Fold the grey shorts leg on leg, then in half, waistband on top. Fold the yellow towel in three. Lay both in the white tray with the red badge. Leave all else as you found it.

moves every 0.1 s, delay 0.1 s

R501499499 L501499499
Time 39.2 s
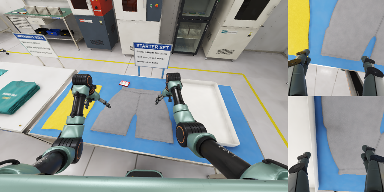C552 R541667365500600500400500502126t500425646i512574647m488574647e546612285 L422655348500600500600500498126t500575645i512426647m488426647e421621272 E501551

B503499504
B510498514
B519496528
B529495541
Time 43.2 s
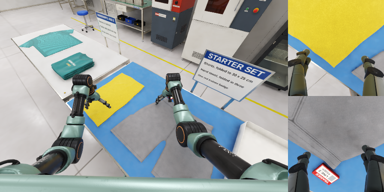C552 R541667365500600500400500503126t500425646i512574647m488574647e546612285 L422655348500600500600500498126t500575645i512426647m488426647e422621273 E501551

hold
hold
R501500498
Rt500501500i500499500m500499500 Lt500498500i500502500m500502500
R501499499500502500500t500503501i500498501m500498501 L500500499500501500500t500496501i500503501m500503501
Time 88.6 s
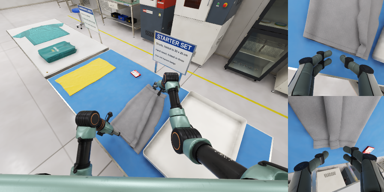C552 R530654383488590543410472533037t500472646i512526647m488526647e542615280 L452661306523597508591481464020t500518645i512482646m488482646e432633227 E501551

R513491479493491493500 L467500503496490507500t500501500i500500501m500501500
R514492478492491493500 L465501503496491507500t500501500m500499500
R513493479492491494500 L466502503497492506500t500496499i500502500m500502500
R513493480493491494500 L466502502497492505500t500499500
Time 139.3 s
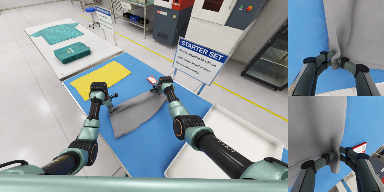C552 R525670398487586550454450574005t500490642i512512646m488513646e543605291 L440671352505600502549499413000t500507643i512491645m488491645e436624272 E501551

R496501504502499501500 L497502502
R498500501 L498500501500500501500
hold
hold
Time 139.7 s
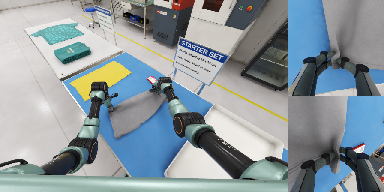C552 R523670399486585551454449572005t500490642i512512646m488513646e543604292 L439672353504600501549500413000t500507643i512491645m488491645e436623273 E501551

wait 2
R499498500 L500499500t500486492i500511495m500512495
R498498502t500513494i500486494m500487494 L499499501t500487494i500510496m500510496
R498498503t500509497i500490496m500490496 L499499502t500492497i500506498m500507498
R498499502t500508498i500491497m500491497 L498499502t500503500i500498500m500499500
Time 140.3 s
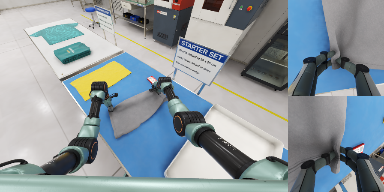C552 R523670400486585551454449573005t500490642i512512646m488513646e543601294 L439672354503600501549500413000t500507643i512491645m488491645e436623273 E501551

R498497501t500504499i500494498m500494498 L498499502t500509502i500493501m500493501
R499497500t500497500i500501499m500501499 L499498501t500509502i500493501m500493501
R499497500t500491502i500507500m500506500 L500498501t500513502i500490501m500490501
R500497500i500506500m500505500 L500498501t500507501i500495501m500494501
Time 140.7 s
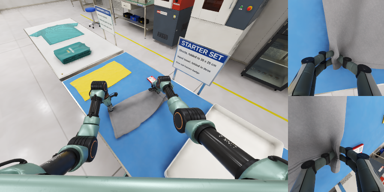C552 R522670402486585551454449573010t500487644i512513646m488514646e543599295 L438672355503600501549499413014t500516645i512485646m488485646e436622274 E501551

R500497499t500488502i500510501m500510501 L499498501t500507500i500494500m500494500
R500497498t500494500i500505500m500505500 L499498501i500496500m500496500
R500497498t500493500i500507500m500507500 L499498501t500505500i500494500m500494500
R500496498t500497500i500503500m500503500 L499498501m500496500
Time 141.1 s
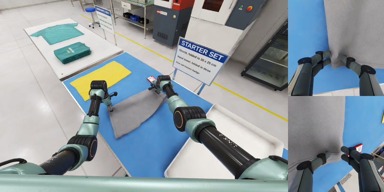C552 R522669402486585551454449572029t500476646i512522647m488522647e543599296 L437672355503600501549500413029t500524645i512478646m488478646e435622275 E501551

Rt500495500i500506500m500506500 L500498501t500505500i500494500m500494500
R500496498m500504500 L500498501i500496500m500496500
R501496498t500496500i500505500m500505500 L500497500t500504500i500496500m500496500
R501495497 L499496500
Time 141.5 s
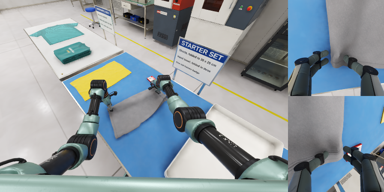C552 R522668402486585551454449572038t500472646i512527647m488527647e543599296 L437671356503600501549500413039t500528646i512473646m488473646e435622276 E501551

R501492496499500500500t500498500 L499494500501500499500m500498500
R501489495498500500500 L499492500
R501487493497501499500 L499490500501500498500
R501485492496501499500 L499487501502500498500
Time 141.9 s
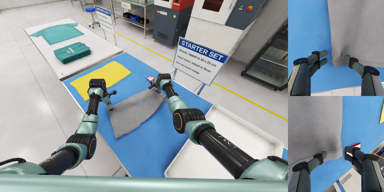C552 R522665401486586549454450574044t500469646i512530647m488530647e542601294 L437669357505600502549500413043t500531646i512470647m488470647e434621276 E501551

R502483491496500499500 L499485500502500497500
R502482490496500499500 L500485499502500497500
R502482490495500499500 L500484500502500496500
R502482491495500499500 L500484500502500497500
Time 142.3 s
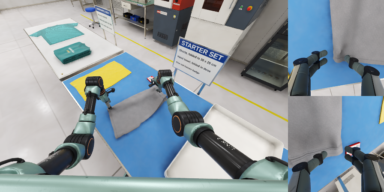C552 R522658397488589544454456577044t500469646i512530647m488530647e541603292 L436663357509599505549500413044t500531646i512470647m488470647e431621276 E501551

R502488494 L499489500502500498500
hold
R501499498
hold
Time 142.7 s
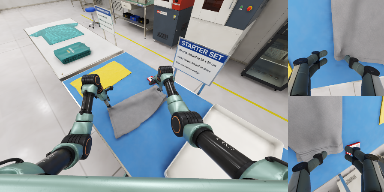C552 R523655395489591541453459578044t500469646i512530647m488530647e541603292 L436659358512599507549501413044t500531646i512470647m488470647e430621276 E501551

hold
hold
L501499499
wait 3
R500500496 L506499495499499498500
R500501494499499501500 L512499490498498496500
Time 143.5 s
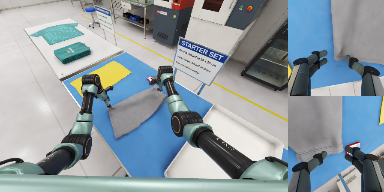C552 R523655395489591541453459578044t500469646i512530647m488530647e541603292 L437660357513599507550499413044t500531646i512470647m488470647e430621276 E501551

R499503492499498501500 L515499486497498495500
R500503491500498501500 L516498485496498494500
R499504490500498501500 L518498484496497493500
R499504490499498501500 L519499483496497493500
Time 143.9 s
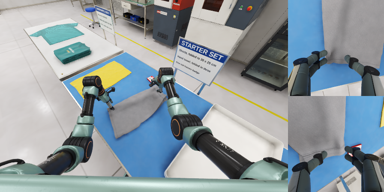C552 R522656392486591540452459577044t500469646i512530647m488530647e541605290 L443659352520598503552492415044t500531646i512470647m488470647e431623274 E501551

R498504489499497502500 L519500482496497492500
R498505489500497502500 L520499481496496490500
R498506490500497502500 L519499481496496490500
R497506490499497502500 L518500481495496490500
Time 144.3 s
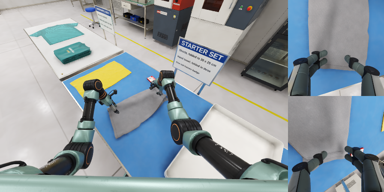C552 R521659388482591538449458575044t500469646i512530647m488530647e541609286 L453659343534594498555479419044t500531646i512470647m488470647e432626268 E501551

R498507490 L518500480495496488500
R497507491500498502500 L516502480496495487500
R496506491500497502500 L515504480496495486500
R497507491499497502500 L515506480496495485500
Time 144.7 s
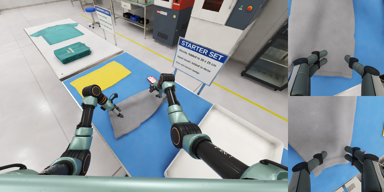C552 R519663384478591537448458574044t500469646i512530647m488530647e541612283 L460661335551586495555462425044t500531646i512470647m488470647e429628260 E501551

R497507493499497503500 L512508483497495486500
R497507493500498502500 L509509485497496489500
R498507495500499501500 L507508490498497493500
R499507497500499501500 L504507494
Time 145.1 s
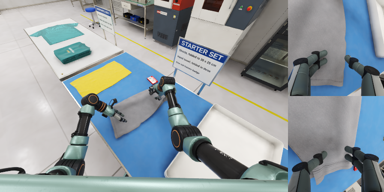C552 R518666382475590535447457573044t500469646i512530647m488530647e541614282 L465664329565576495552451430044t500531646i512470647m488470647e425630253 E501551

R500506499 L502508496
R500506498 L502508498
R500505499 L501506499
R500505499 L501506499
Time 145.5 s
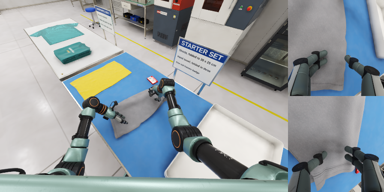C552 R518669381474590535446456572044t500469646i512530647m488530647e542614282 L466668328565576495552450431044t500531646i512470647m488470647e426630252 E501551

R500503499 L501505498
R500502499 L501504499
R500501499
R501500499 L501500499
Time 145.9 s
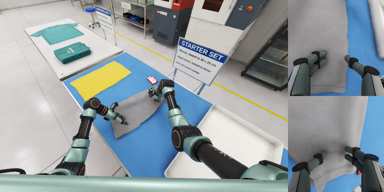C552 R518671382474590535446456572044t500469646i512530647m488530647e542614282 L466670328565576495552450431044t500531646i512470647m488470647e427630251 E501551

R502499497 L502499497
R503499496 L504499495
R505499495 L506499493
R506499495 L508499492
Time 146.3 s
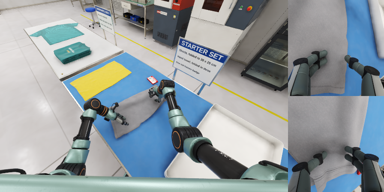C552 R518671381474590535446456572044t500469645i512530647m488530647e542614281 L467670327565576495552450431044t500531646i512470647m488470647e427631250 E501551

R506499494 L509499492
R506499493 L509499492
R507499493 L509499490
R508499493 L510499489
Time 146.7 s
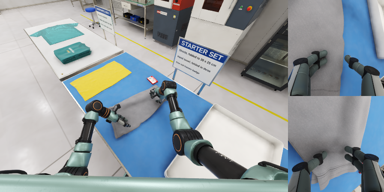C552 R521671378474590535446456572044t500469645i512530647m488530647e543617278 L471670323565576495552450431044t500531646i512470647m488470647e431632246 E501551

R508499493 L511499489
R508499493 L512499489
R508499492 L511499489
R508499492 L511499489
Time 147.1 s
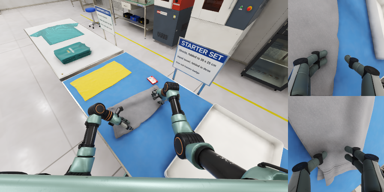C552 R524671376474590535447456572044t500469645i512530647m488530647e544619275 L476670319565576495552451431044t500531646i512470647m488470647e435633242 E501551

R508499492 L511499488
R508499492 L512499488
R508499493 L511499488
R508500492 L512499489500500499500
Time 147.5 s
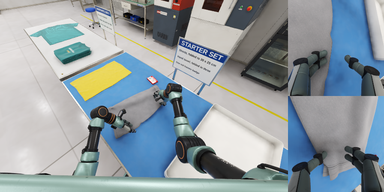C552 R527671373474590535447456572044t500469645i512530647m488530647e546621273 L480670314565576495552450431044t500531646i512470647m488470647e439633239 E501551

R507499493 L511499490
R507499493 L510499490
R507499493 L509499490
R506500493 L509499490
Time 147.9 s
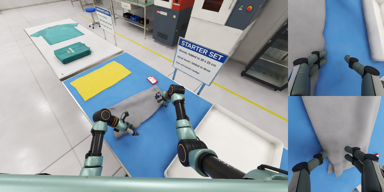C552 R531671370474590535446456572044t500469646i512530647m488530647e547623270 L484670310566575495552450431044t500531646i512470647m488470647e444633234 E501551

R506499495 L508499492
R505499495 L507500493
R504499496 L506500493
R503499496 L505499494
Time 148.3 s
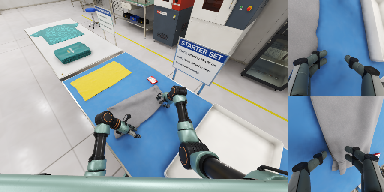C552 R533671368474590535447456572044t500469646i512530647m488530647e549624268 L488670307566575495552450431044t500531646i512470647m488470647e450632230 E501551

hold
hold
hold
hold
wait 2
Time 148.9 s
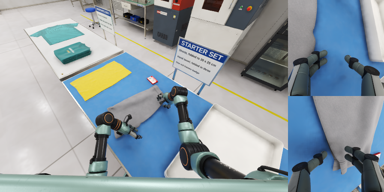C552 R533671368474590535447456572044t500469646i512530647m488530647e549624268 L488670306566575495552450431044t500531646i512470647m488470647e451632230 E501551

R500499500
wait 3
R501495499m500499500 L499496499500501500500m500501500
R501491499501500499500t500501500i500499500 L498493500500502500500t500499500
R501489500501501499500 L496492500500503501500i500501500
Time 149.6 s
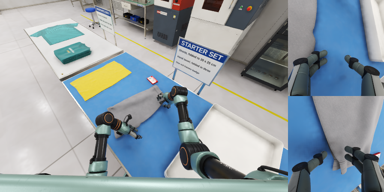C552 R534670368474590535446456572044t500469646i512530647m488530647e549624268 L488669306566575494551450430044t500531646i512470647m488470647e451632231 E501551

R501489500 L495491500500504501500i500501500
R501488499500502499500t500504499i500497499m500497499 L494490501500505501500t500496499i500503499m500503499
R502488498t500501500i500499500m500499500 L493490502500505502500t500499500i500502500m500502500
R501489498499502499500t500504499i500497499m500497499 L492490503500504502500t500496500i500502500m500502500
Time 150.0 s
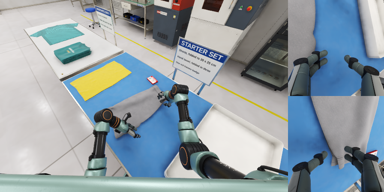C552 R534666368476590536447457573041t500470645i512529646m488529646e549624268 L486666307564576491548451428041t500529645i512471646m488471646e449633233 E501551

R502490498499503499500t500500501i500500501m500501500 L493489505501504502500t500500501
R501491497499504499500m500500501 L494487508502504502500
R501493495498504499500t500499500 L496486513503503501500t500501500
R501494496497504499500i500499500m500499500 L497485517504502501500
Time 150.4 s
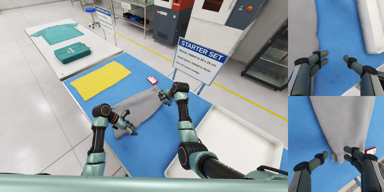C552 R535662367479591536450459576039t500472646i512528647m488528647e547624268 L483660310561578488545454424038t500528646i512473646m488473646e447633240 E501551

R501496496496505499500 L498484520506501501500
R501497496496505500500 L498485522507501501500
R501498495496506500500 L497487523507503502500
R500497497495507500500 L496490524508504504500
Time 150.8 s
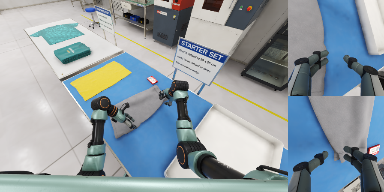C552 R536661365482593532456463582038t500472645i512527647m488527646e546623269 L482654319559580494543461419038t500528646i512473646m488473646e447632249 E501551

R498497498494507500500 L494492525508504505500
R499497500495508499500 L493495525508505506500
R498497501495508499500 L491497526508507507500
R498496503494509500500 L490498526507508508500
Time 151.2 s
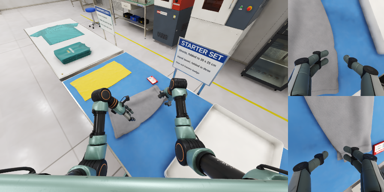C552 R535660365486595526466470589038t500472645i512527647m488527646e544621272 L479652331553585499539474412038t500528646i512473646m488473646e448629258 E501551

R498495504494510500500 L488498526507508510500
R497496504494510500500 L487499525507509511500
R496496503494510500500 L487500524507511511500
R496495504494510499500 L486500523506511511500
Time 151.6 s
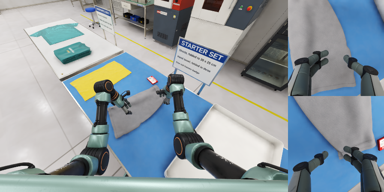C552 R534659367489598519479479596038t500472645i512527647m488527646e543617278 L473652343540592501529489405038t500528646i512473646m488473646e449625268 E501551

R497495504494511498500 L485499522505511511500
R497496504494511498500 L485499520504512512500
R497496504494510499500 L486499519503512512500
R496496503494509499500 L487497518502512512500
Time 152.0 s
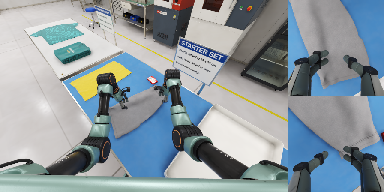C552 R533657369494599511495489599038t500472645i512527647m488527646e542611284 L467652352524597502512499401038t500528646i512473646m488473646e450620277 E501551

R497496502495509498500 L487496516502512511500
R497496501496508498500 L487496514501511511500
R497496500496507498500 L488496511501510510500
R498497500496507498500 L490495510500509509500
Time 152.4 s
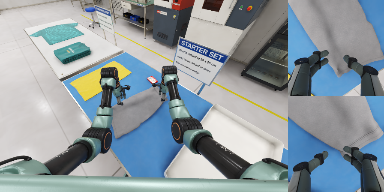C552 R531656370498600504508496600038t500472645i512527647m488527646e541606289 L460651359508600500495501400038t500528646i512473646m488473646e451615283 E501551

R499497500497506498500 L492496508500508507500
L496497504500505504500
R500498499
hold
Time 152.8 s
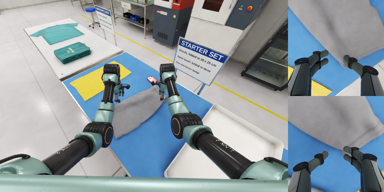C552 R531655370500600500514500599038t500472645i512527647m488527646e541604291 L458650362500600500485500401038t500528646i512473646m488473646e452613286 E501551

hold
L500499499
hold
hold
R500499499 L499499500
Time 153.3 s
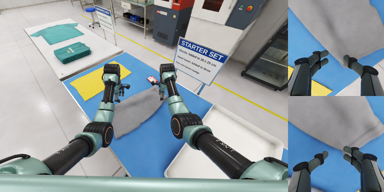C552 R531655370500600500514500599038t500472645i512527647m488527646e541604291 L458650363500600500486500401038t500528646i512473646m488473646e452613286 E501551

hold
L500499499
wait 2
B500502499
B502506494
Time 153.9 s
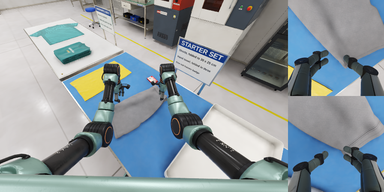C552 R531655370500600500514500599038t500472645i512527647m488527646e540604291 L457650363500600500486500401038t500528646i512473646m488473646e452613286 E501551

B504513487
B507520481
B509528475
B511534469
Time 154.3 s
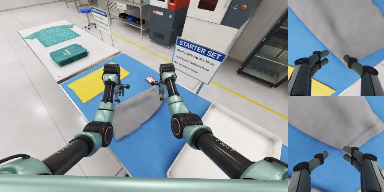C552 R530655370500600500514500599038t500472645i512527647m488527646e540604291 L457650363500600500486500401038t500528646i512473646m488473646e451613286 E501551

B513540463
B516545458
B518549453
B519553449
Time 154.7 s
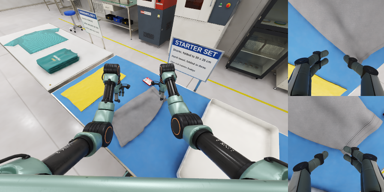C552 R531655370500600500514500599038t500472645i512527647m488527646e541604291 L457650363500600500486500401038t500528646i512473646m488473646e452613287 E501551

B521558445
B522561442
B524565439
B524566438
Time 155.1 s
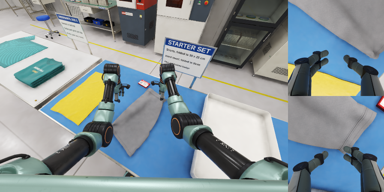C552 R531655370500600500514500599038t500472645i512527647m488527646e541604291 L457650363500600500486500401038t500528646i512473646m488473646e452613286 E501551

B525568436
B525567436
B525566437
B525567436
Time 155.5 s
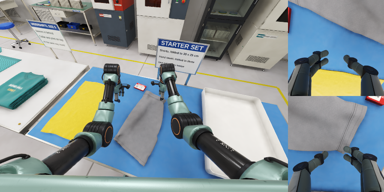C552 R531655370500600500514500599038t500472645i512527647m488527646e541604291 L457650363500600500486500401038t500528646i512473646m488473646e452613286 E501551

B524565438
B523563441
B522560443
B520557446
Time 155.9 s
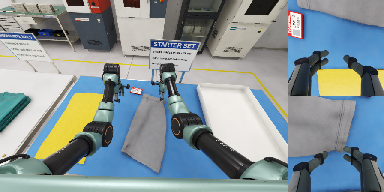C552 R531655370500600500514500599038t500472645i512527647m488527646e541604291 L458650363500600500486500401038t500528646i512473646m488473646e452613286 E501551

B518551452
B517547456
B514541461
B512536466
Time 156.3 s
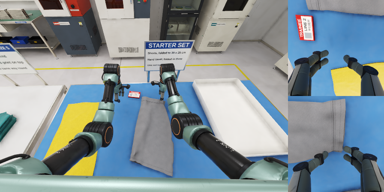C552 R531655370500600500514500599038t500472645i512527647m488527646e541604291 L458651363500600500486500401038t500528646i512473646m488473646e452613286 E501551

B510530472
B508523478
B505516484
B503509492
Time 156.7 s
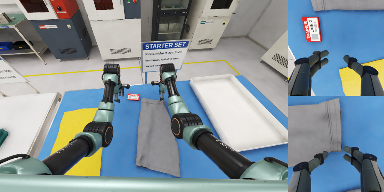C552 R531655370500600500514500599038t500472645i512527647m488527646e542604290 L458651363500600500486500401038t500528646i512473646m488473646e453613285 E501551

hold
hold
hold
hold
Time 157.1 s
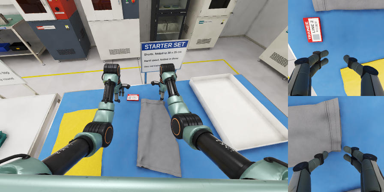C552 R531655370500600500514500599038t500472645i512527647m488527646e540604291 L457650363500600500486500401038t500528646i512473646m488473646e452613286 E501551

hold
hold
B499507500
B497521500
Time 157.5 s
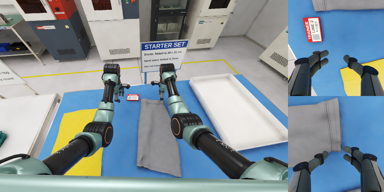C552 R530656370500600500514500599038t500472645i512527647m488527646e540604291 L457650363500600500486500401038t500528646i512473646m488473646e451613286 E501551

L498499498 B495535500
B494540500
B495533501
B498517501
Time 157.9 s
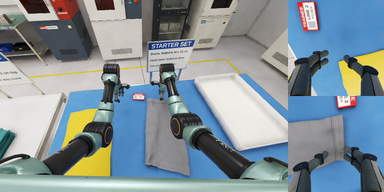C552 R531655370500600500514500599038t500472645i512527647m488527646e543604291 L457651363500600500486500401038t500528646i512473646m488473646e454613286 E501551

hold
hold
hold
hold
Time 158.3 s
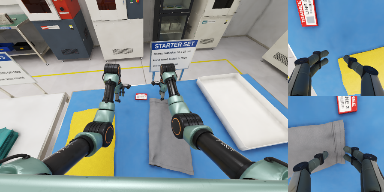C552 R531656370499600500514500599038t500472645i512527647m488527646e539604291 L457650363499600500486500401038t500528646i512473646m488473646e450613286 E501551

hold
hold
hold
hold
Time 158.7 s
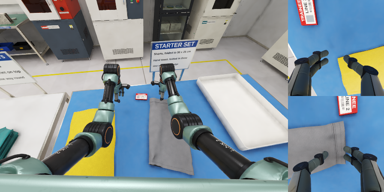C552 R531655370500600500514500599038t500472645i512527647m488527646e541604291 L458651363500600500486500401038t500528646i512473646m488473646e453613286 E501551

hold
R501502499
R499505498
R500508498
